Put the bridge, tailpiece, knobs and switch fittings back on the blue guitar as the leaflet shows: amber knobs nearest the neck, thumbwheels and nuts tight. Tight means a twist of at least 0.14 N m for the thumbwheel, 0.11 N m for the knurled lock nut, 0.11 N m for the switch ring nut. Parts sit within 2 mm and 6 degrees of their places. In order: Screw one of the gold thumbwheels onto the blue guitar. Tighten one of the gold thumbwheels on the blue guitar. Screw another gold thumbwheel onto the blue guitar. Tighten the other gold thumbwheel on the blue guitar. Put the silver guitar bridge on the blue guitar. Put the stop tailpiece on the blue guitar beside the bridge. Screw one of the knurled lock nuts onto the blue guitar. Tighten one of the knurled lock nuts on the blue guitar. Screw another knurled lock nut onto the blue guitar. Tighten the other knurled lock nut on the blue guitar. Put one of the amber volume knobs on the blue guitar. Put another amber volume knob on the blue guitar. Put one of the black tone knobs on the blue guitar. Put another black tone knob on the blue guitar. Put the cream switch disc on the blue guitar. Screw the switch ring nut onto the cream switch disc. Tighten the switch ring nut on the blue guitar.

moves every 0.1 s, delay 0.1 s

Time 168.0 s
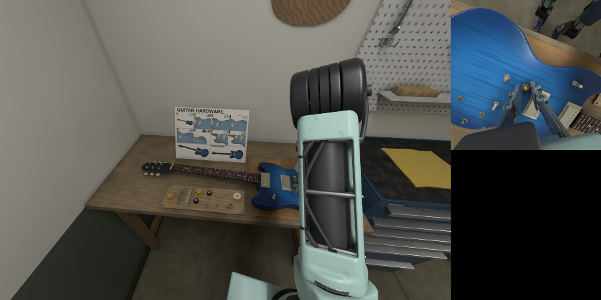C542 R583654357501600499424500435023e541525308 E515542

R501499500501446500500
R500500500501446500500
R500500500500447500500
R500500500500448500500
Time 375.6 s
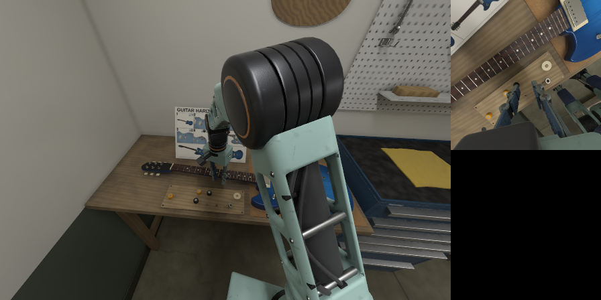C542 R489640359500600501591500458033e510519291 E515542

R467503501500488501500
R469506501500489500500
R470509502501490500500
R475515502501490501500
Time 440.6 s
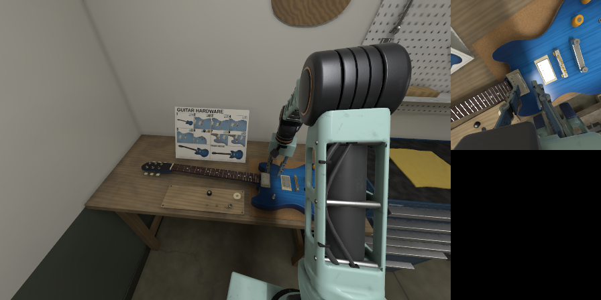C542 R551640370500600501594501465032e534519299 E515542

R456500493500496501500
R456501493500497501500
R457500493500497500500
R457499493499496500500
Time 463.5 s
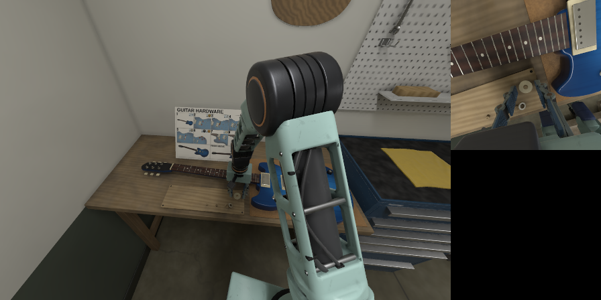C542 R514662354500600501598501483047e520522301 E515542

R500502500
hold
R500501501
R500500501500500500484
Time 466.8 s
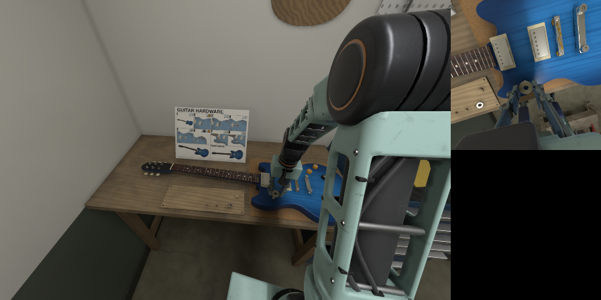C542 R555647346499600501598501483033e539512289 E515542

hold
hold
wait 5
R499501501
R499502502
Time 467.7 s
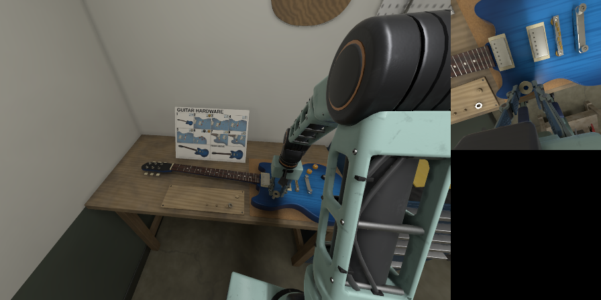C542 R554647347500600501598500483033e539512289 E515542

R498503502
R498503501
R498503501
R499503500500500501500
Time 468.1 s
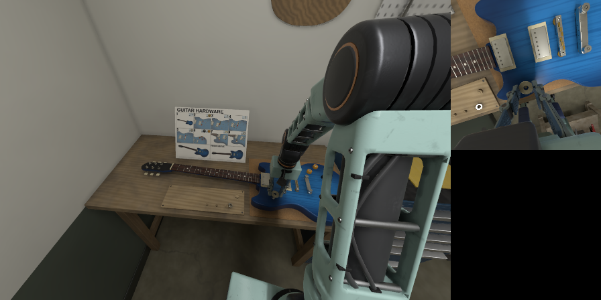C542 R554648347500600501598500483033e539513290 E515542

hold
hold
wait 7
R500501501
R500502501
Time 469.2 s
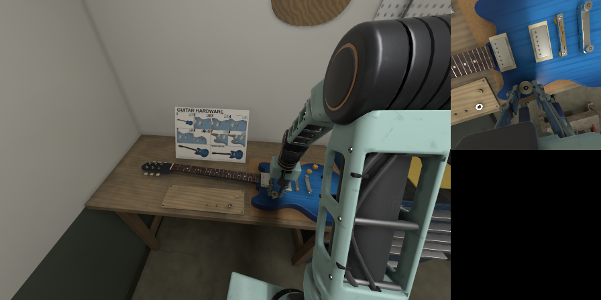C542 R554649347499600501598501483033e539513291 E515542

R500503501
R500503500
R500503500
R500504499
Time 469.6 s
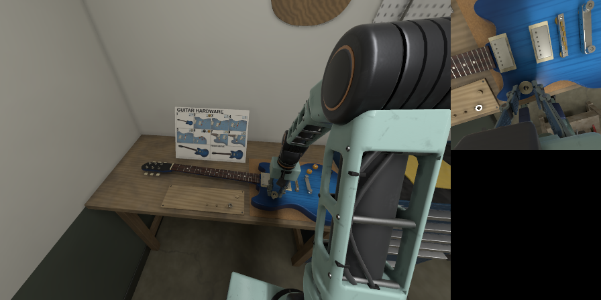C542 R554650348499600501598501483033e539514292 E515542

R500504499
R500504500
R500504501
R499504501
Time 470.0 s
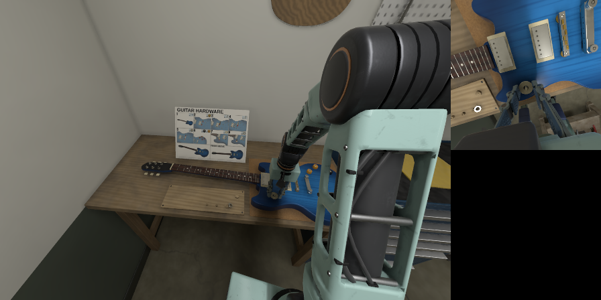C542 R554652347499600501598501483033e539514293 E515542

R499503500
R500503500
R500502500
hold
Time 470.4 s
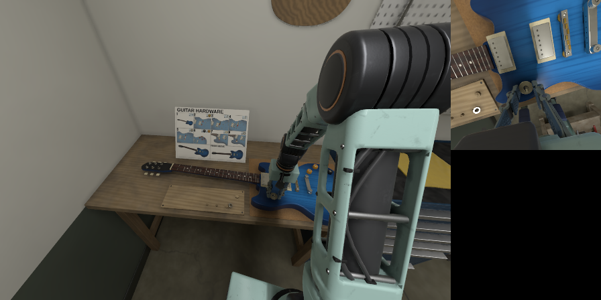C542 R554653348499600501598501483033e539515294 E515542

hold
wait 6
R501501499
hold
R501500499
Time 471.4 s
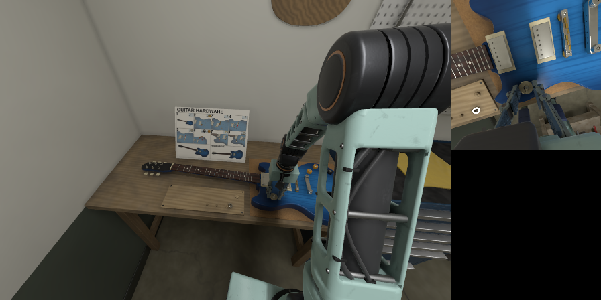C542 R554653347499600501598501483033e539515294 E515542

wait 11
R499501500
hold
R500501500
R501501500
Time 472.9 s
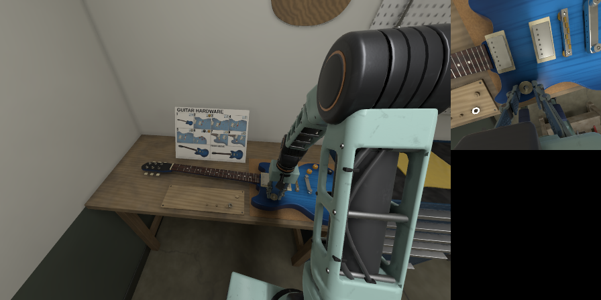C542 R554653347499600501598501483033e539515294 E515542

R501501500
R500501500
R499501500
R499502500
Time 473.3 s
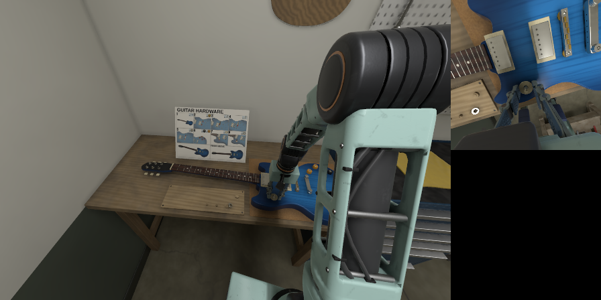C542 R554654347499600501598501483033e539515294 E515542

hold
R500501500
hold
R500501500
R500501500
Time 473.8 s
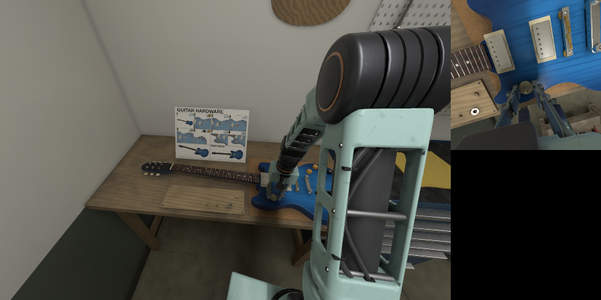C542 R554654347499600501598501483033e539515295 E515542

R500501500
hold
hold
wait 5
R500500500500500500508
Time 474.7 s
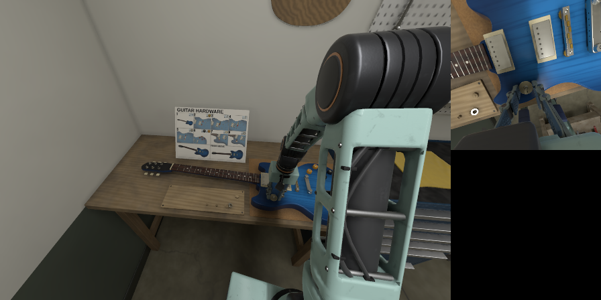C542 R554655347499600501598501483033e539516295 E515542

hold
hold
hold
hold
R499495500
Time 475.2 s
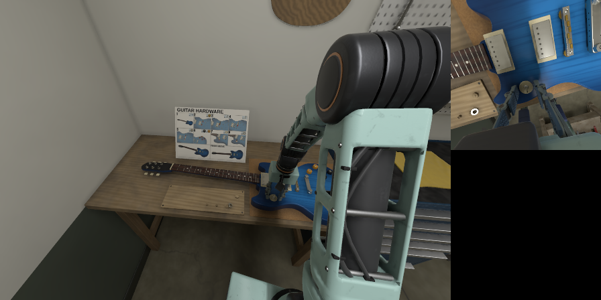C542 R554655347499600501598501483041e539516295 E515542

R499488500
R500480500
R500476500
R500483500
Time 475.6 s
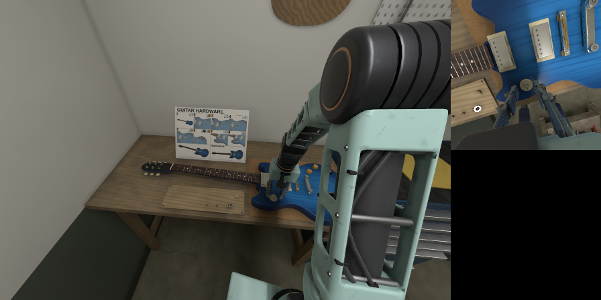C542 R553648347499600501598501483041e539512289 E515542

hold
hold
hold
hold
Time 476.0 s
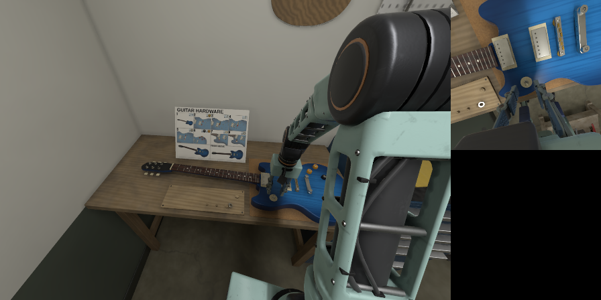C542 R553646347499600501598501483041e539512288 E515542

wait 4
R496499500
R493498499499502500500
R491498499499504501500
R491499500498506502500
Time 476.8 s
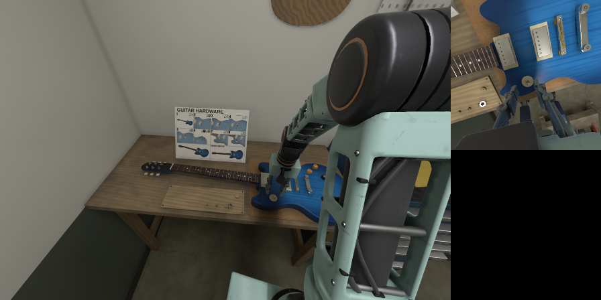C542 R552645347499600500598501481041e538512288 E515542

R491499500497508503500
R491499499497509503500
R491498498498509503500
R490499498498509503497
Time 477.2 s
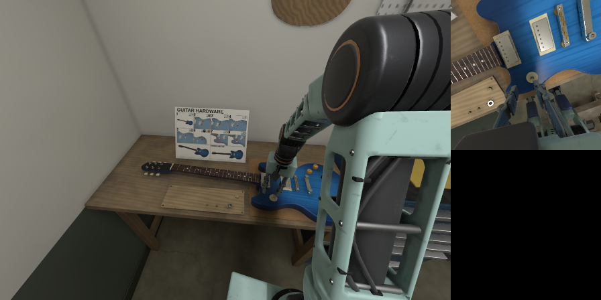C542 R547645347495600497595504469041e537512289 E515542

R489499499497509503500
R488499499497509503500
R487500499497510503500e494502504
R486501499496511504500
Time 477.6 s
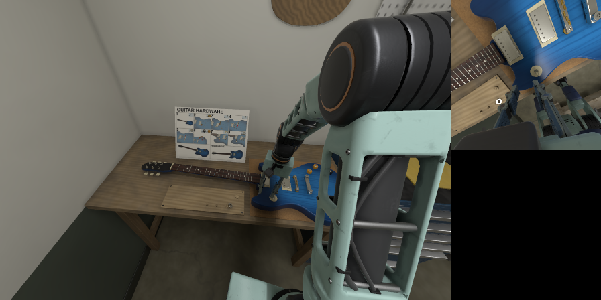C542 R543644346490599494589507456038e536513290 E515542

R485500499496512504500
R487500498496512504500
R486500498497512504497
R485501498496513504500
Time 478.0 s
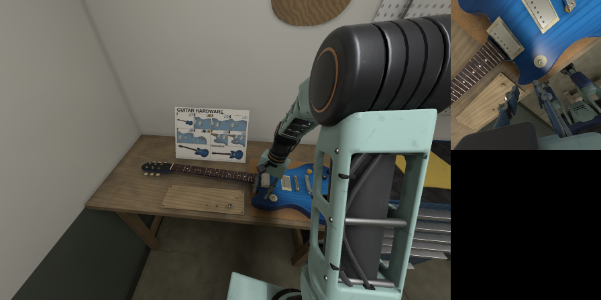C542 R536644346483598491579508440038e535514292 E515542

R485502498496513504500
R485502498496513504500
R484502498496514504500
R484503498496514505497
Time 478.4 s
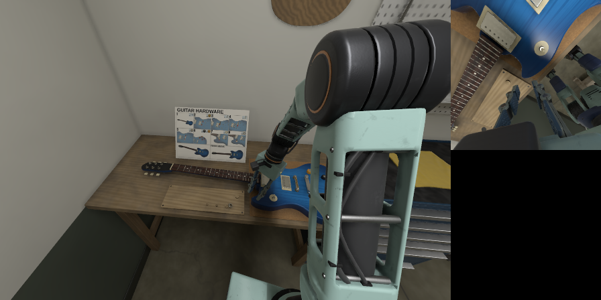C542 R530645345475596489565508425035e534515293 E515542

R485503499496513505500
R486503499496513504500
R486505499496513504500
R487507498497513504500
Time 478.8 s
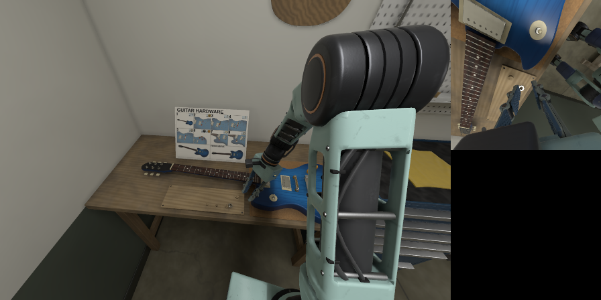C542 R523646344467594489548507413032e534516295 E515542

R488507498497513504500
R487507498496512504500
R488509499496511504500
R491509499497511504500
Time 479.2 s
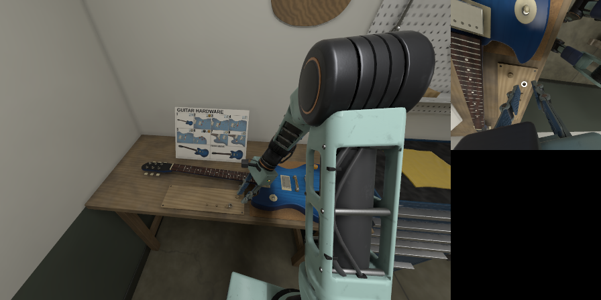C542 R517650344460591491531504405032e535518298 E515542

R493509500498511503500
R493510500498510503500
R493511499498507502500
R494510499499504501500
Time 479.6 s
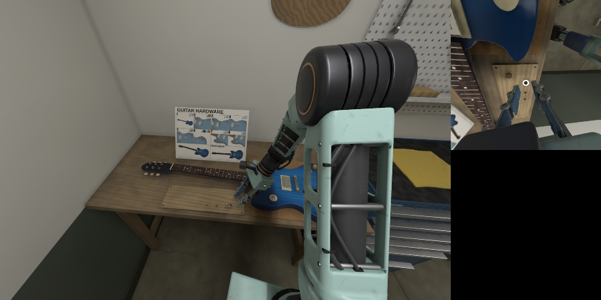C542 R514654344454589494516501401032e536519301 E515542

R494508499499502501500
R494508500
R495508500
R495508499
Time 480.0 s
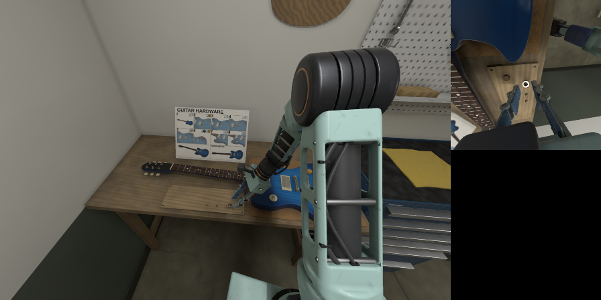C542 R511658343453588494513500401032e535522303 E515542

R496507498
R497506499
R498503500
hold
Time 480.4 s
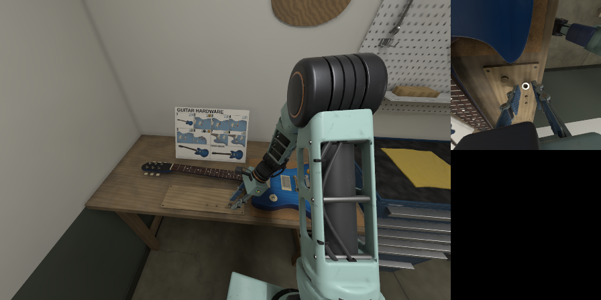C542 R510661343453588494513500401032e535523305 E515542

hold
hold
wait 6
R498501500
R497502500
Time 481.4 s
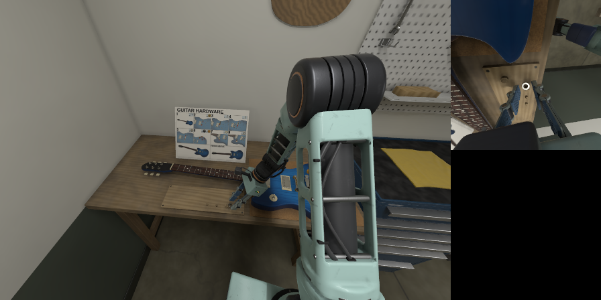C542 R509661343453588494513500401032e535523305 E515542

R497503500
R497504499
R497504499
R497504500
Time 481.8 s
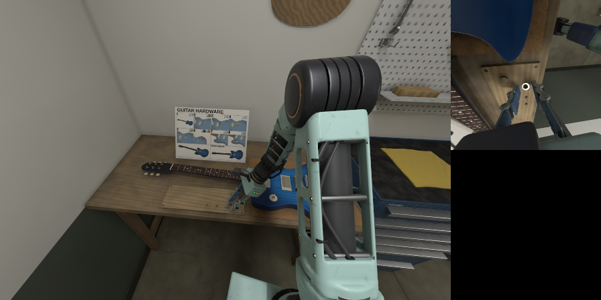C542 R508662343453588494513500401032e534524306 E515542

R498503501
R499502501
R499501500
hold
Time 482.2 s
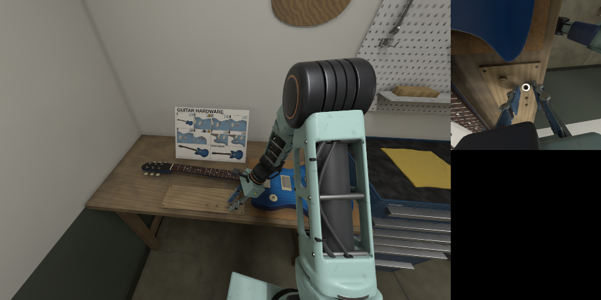C542 R507663343453588494513500401032e534524307 E515542

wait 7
R500501501
hold
hold
R500501500500500500483
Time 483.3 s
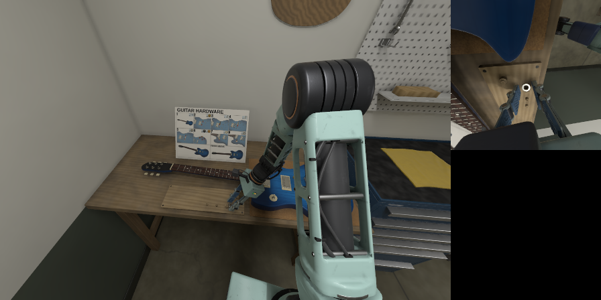C542 R507664343453588494513500401032e534524307 E515542

hold
hold
R500500500
hold
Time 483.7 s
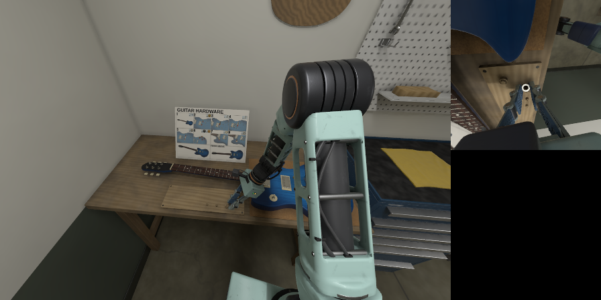C542 R507664343453588494513500401019e534525307 E515542

hold
R502497500500500500495
R504493500
R506491500
R506492500
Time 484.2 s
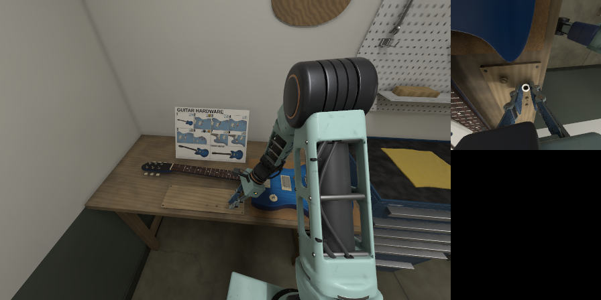C542 R509662343453588494513500401019e535523305 E515542

R505492501
R505491501
R506490501501498499500
R506490501501496499500
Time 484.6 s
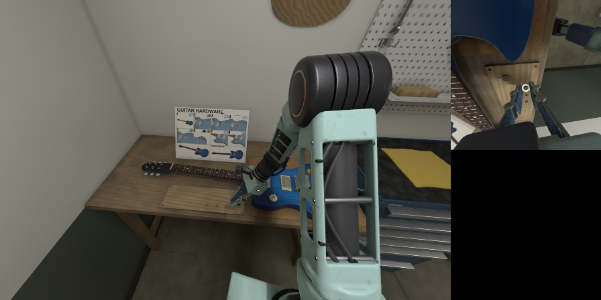C542 R511658343453588494513501401019e535521303 E515542

R506489501502493498500
R506488501503490497500
R507487500503489497500
R507487500503489496500
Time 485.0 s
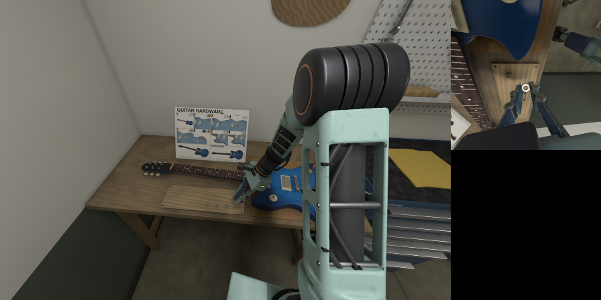C542 R514653344457590492525504403019e535518299 E515542

R509488500503489496500
R509489501503488496500
R511490501503488496500
R513491501504488496500
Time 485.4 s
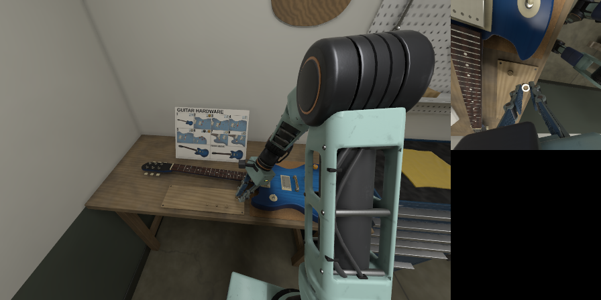C542 R518648344464593490542506409019e534516295 E515542

R515493501504487496500
R517495501504487496500
R516496501504487496500
R517496501504486496500
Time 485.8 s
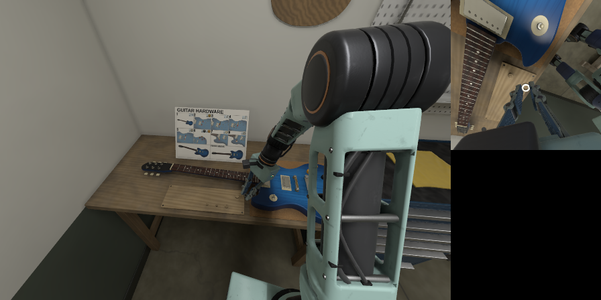C542 R524645344472595489559509420019e534514292 E515542

R517497502504487496500
R517498502504487496500
R517498502504487495500
R518499502504487495500
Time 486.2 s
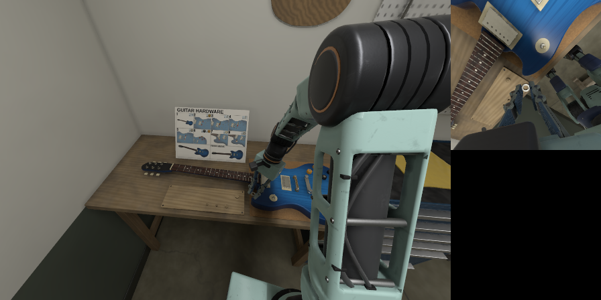C542 R532644345479597490574509434019e535513291 E515542

R517500501503488496500
R516500501503488496500
R515500501504488496500
R515500501504489496500
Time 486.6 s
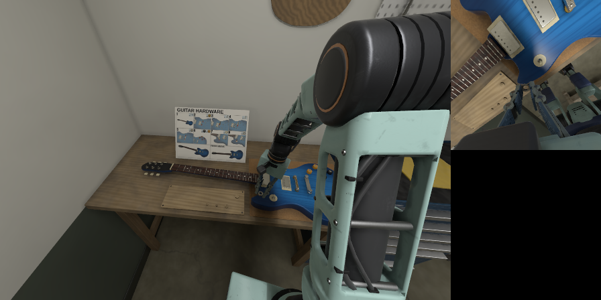C542 R539643345487599493586507449019e536512289 E515542

R514499501503490497500
R513499502503490497500
R512500502503490496500
R512500501503491496500
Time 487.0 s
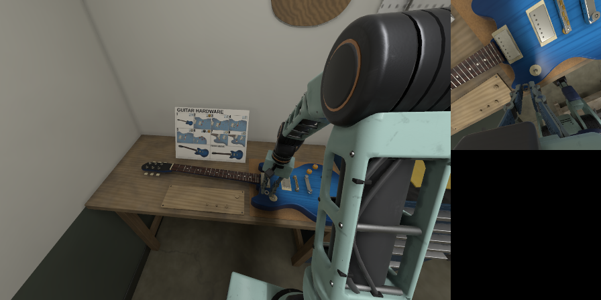C542 R545643346493600496593505464019e537512288 E515542

R511501501502492497500
R511501501502492498500
R510503502502492497500
R509505501503492497500
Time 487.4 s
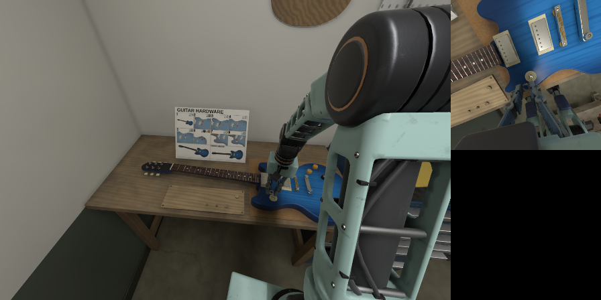C542 R550644346497600499597502476019e538511287 E515542

R508507501502495498500
R507506501e499503504
R504504501500499500500e498502504
hold
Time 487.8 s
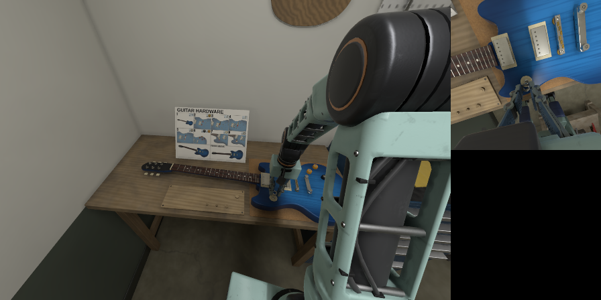C542 R553646347499600501598501482019e538512289 E515542

hold
hold
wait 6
R501501500
R501502499
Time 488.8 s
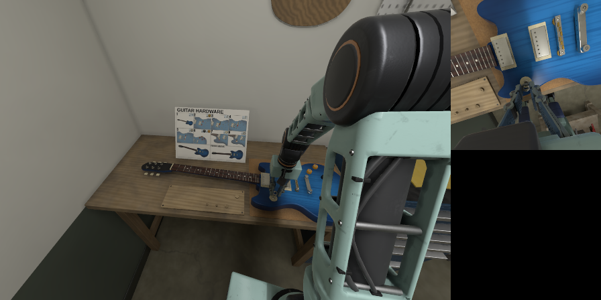C542 R554647347500600501598501483019e538512289 E515542

R501503499
R501504500
R500505500
R500505500
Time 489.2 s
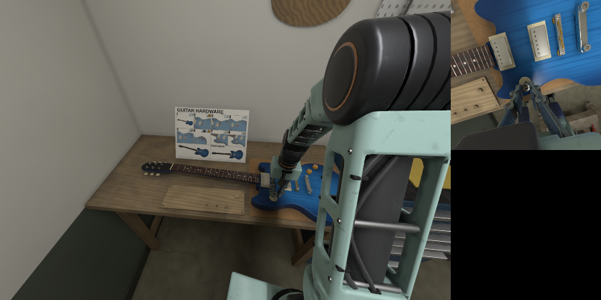C542 R554648346499600501598501483019e538513290 E515542

R500505499
R500504500
R500504500
R500504500
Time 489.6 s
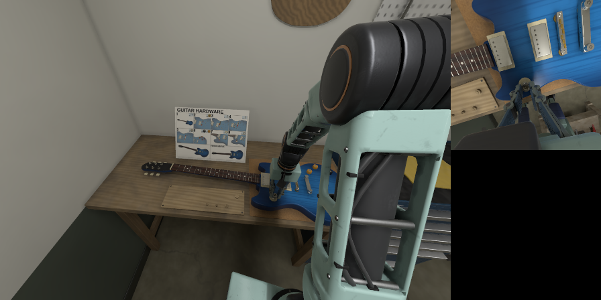C542 R554650346500600501598501483019e538513291 E515542

R499504500
R499503500
R500503500
R500503499
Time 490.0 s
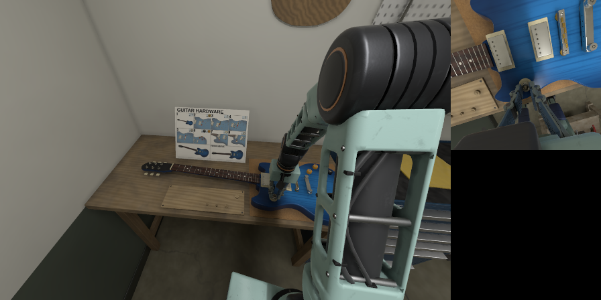C542 R554652346500600501599501483019e538514292 E515542

R500502500
hold
hold
R500500500
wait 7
R500501500
R500501501
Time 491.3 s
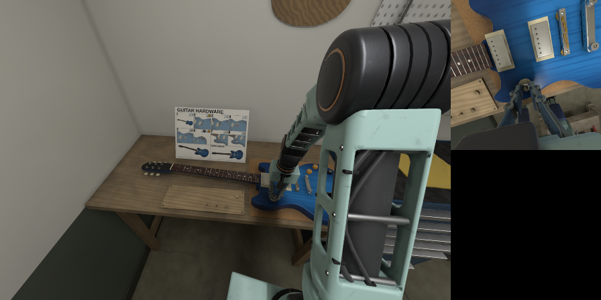C542 R554652346500600501598501483019e538514293 E515542

R500501501
R500501501
hold
hold
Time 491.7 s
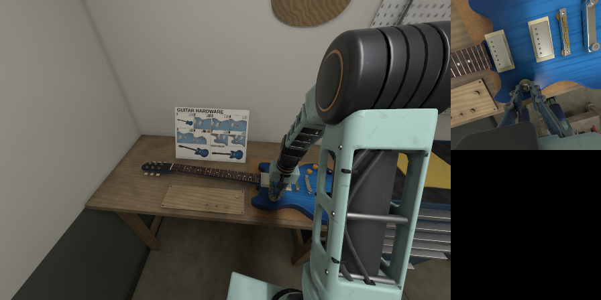C542 R554653347500600501598501483019e538515293 E515542

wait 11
R500501500
hold
R500502500
hold
